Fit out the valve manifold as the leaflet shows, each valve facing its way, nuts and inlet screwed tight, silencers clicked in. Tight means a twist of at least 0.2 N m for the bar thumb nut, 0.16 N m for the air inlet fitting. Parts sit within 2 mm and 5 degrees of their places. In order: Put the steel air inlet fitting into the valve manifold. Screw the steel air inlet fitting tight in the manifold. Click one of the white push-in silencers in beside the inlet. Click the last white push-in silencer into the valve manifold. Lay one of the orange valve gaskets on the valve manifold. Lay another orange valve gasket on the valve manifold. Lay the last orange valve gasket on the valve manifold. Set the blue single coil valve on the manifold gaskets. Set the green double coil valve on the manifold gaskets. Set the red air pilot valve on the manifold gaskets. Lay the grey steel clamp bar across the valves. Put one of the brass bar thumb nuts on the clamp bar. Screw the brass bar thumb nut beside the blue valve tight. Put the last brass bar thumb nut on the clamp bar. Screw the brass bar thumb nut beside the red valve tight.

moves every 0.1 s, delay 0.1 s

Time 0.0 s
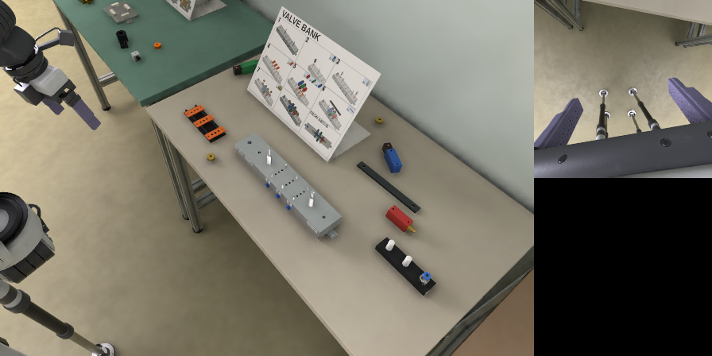C554 R400644393522597506584484448110e314640391

hold
R500497500
R500490500e500491500
R500482500e500482500
R500478500e500478500
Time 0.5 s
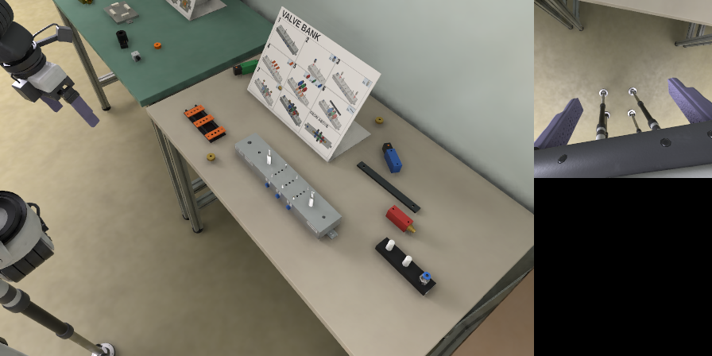C554 R401640393522597506584484448110e315636391

R500480500e500480500
R500485500e499483500
R500493500
hold
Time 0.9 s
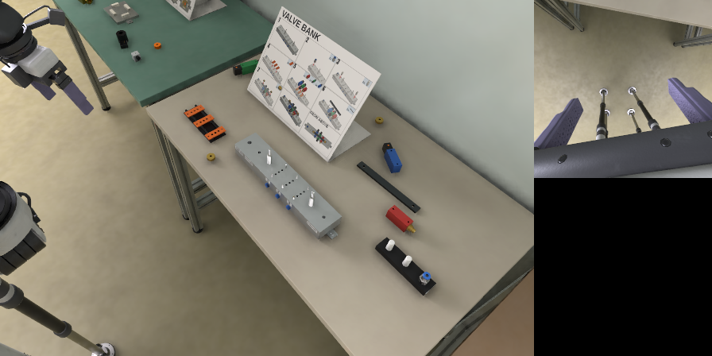C554 R400634392522597506584484448110e314629391

R500500500
hold
hold
B501500500
B507499497
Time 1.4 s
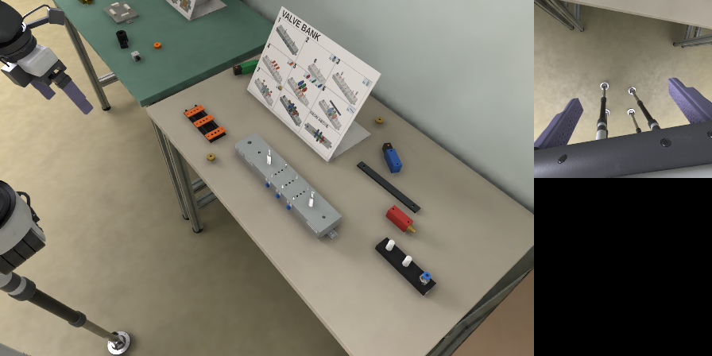C554 R400634392522597506584484448110e315629391

B518498493
B532497488
B544495483
B554493480
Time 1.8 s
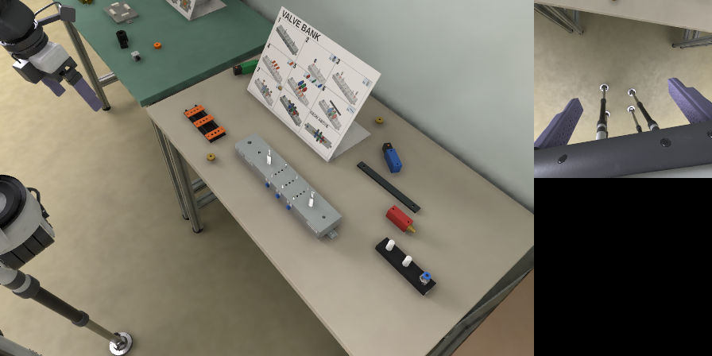C554 R410633397522597505583484446110e327629399

B560493477
B563493476
B563492476
B560492477
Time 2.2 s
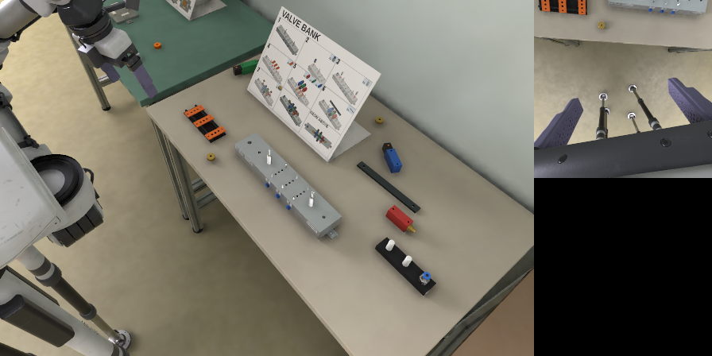C554 R437634408522597504579484441110e355629416

B554493479
B545495482
B534496487
B522498492
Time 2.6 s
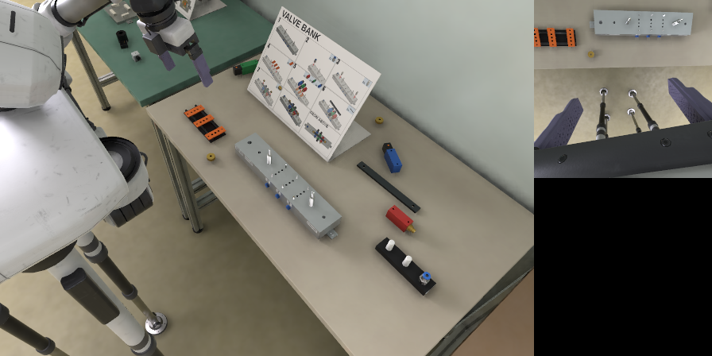C554 R462634416522597502575484436110e378629427

hold
hold
hold
hold
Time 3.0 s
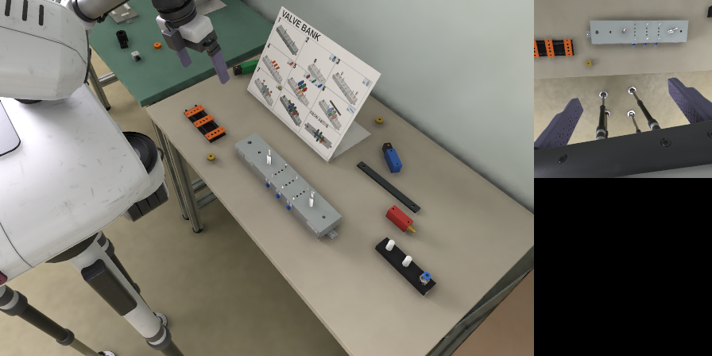C554 R465634417522597502575484435110e380629429

hold
hold
hold
R509502495500500500460
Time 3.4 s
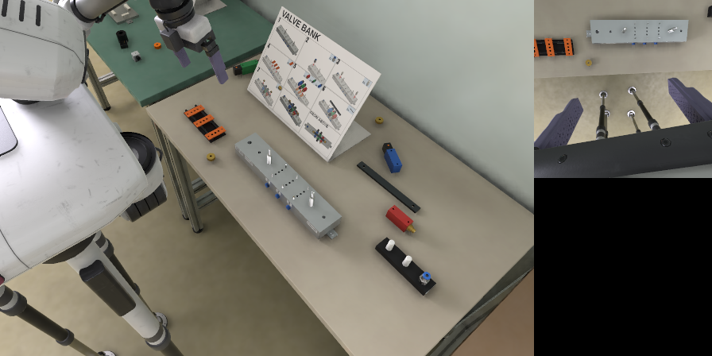C554 R465634417523597502575484435110e380629429

R520504489500500500460
R531507481500501501460e533493518
R539508476e548495526
R545510474500501501460e552491521
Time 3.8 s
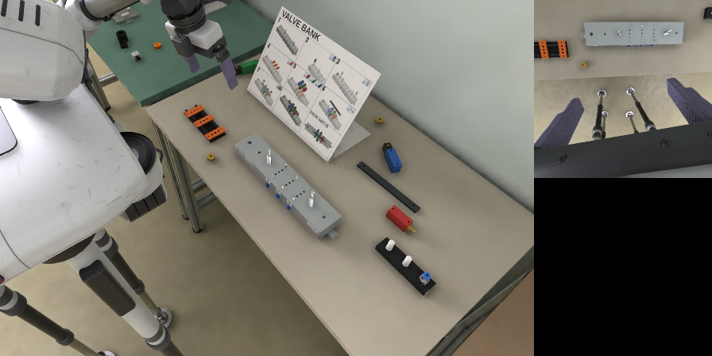C554 R475636411521598502574485435093e392626435

R545510473500501501460e548484511
R545510473500502501462e553487510
R545510473500502501500e554487507
R546511473500502501500e556490504
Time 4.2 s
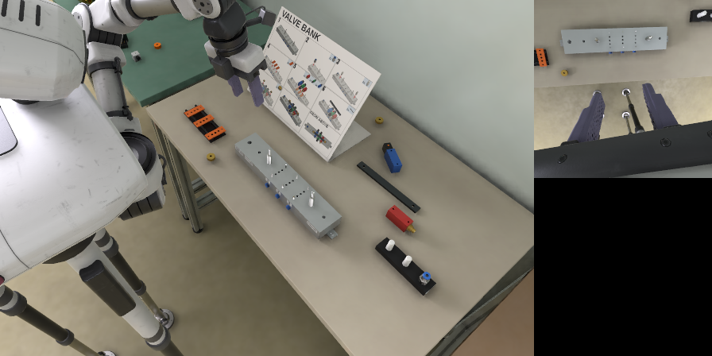C554 R496641398519598502573487433033e415620439

R545511473500501501500e560496503
R545512473500501501500e565503502
R545512474500502501500e567509500
R545513474500502502500e564509495
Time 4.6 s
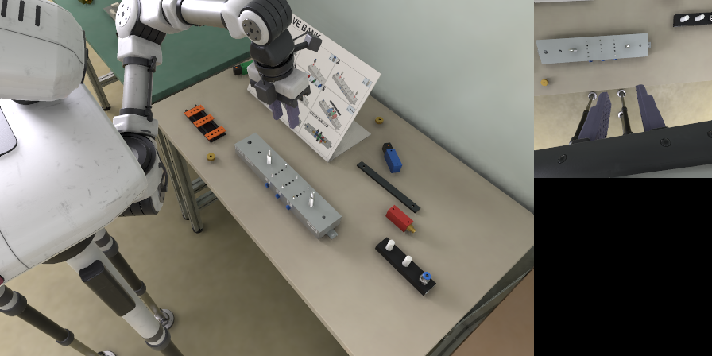C554 R513645388517599502572489432033e442620440

R545514474500502502500e557505488
R545514474500502501500e556510486
R545515475500502501500e553511484
R545517475500502501500e548507480
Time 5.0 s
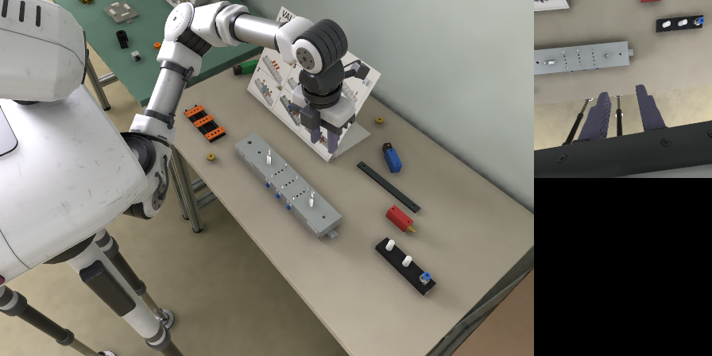C554 R535652375513599501570492429033e466623434

R544518475500502502500
R544518475500502502500
R544520475500502501500
R543522476500502501500
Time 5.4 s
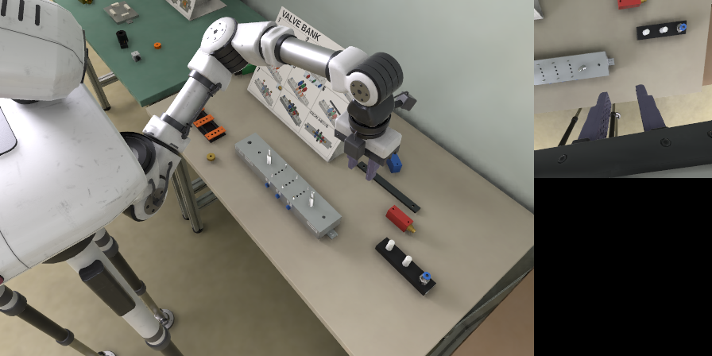C554 R551659366510600501569494427033e484625423

R542523476500502502500
R542525477499502502500
R541527477499502501500
R539530479500502501500
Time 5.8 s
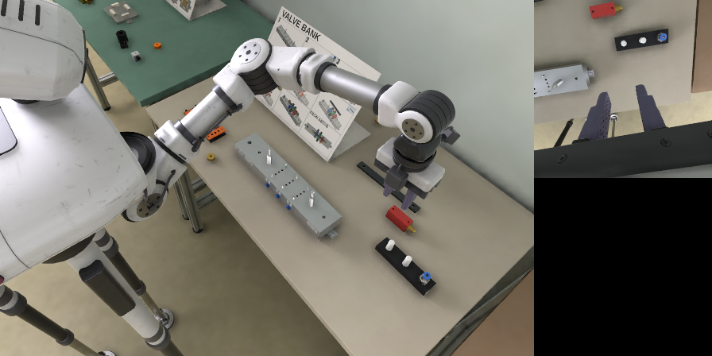C554 R569669355506600501567497425033e499631410

R538532479500503502500
R536536481500503502500
R533540482500502502500
R529543485500502501500
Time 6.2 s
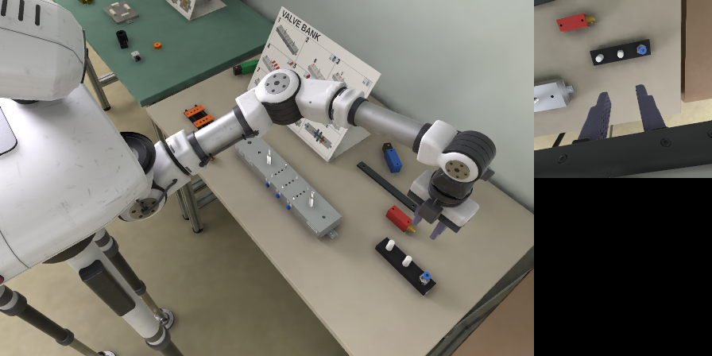C554 R584683346503600501564499423033e510640395

R525546488499502501500
R518547492
R512544495500501501500
R507535498
